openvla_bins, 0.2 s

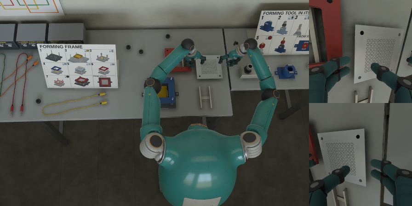R 427 -245 1920, -42 31 85, 91 10 41, 40, tips 0 -29 146, 12 28 146, -12 28 147. L 258 -240 1913, 34 31 89, 94 -14 -31, 40, tips 0 29 145, 12 -28 147, -12 -28 147. Base. Camera 1784, 4 -33 -94

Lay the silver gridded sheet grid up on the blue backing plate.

128 129 134 128 128 128 80 128 128 128 128 128 128 128 128 128 128 129 134 128 128 128 80 128 128 128 128 128 128 128 128 128 128 128 128
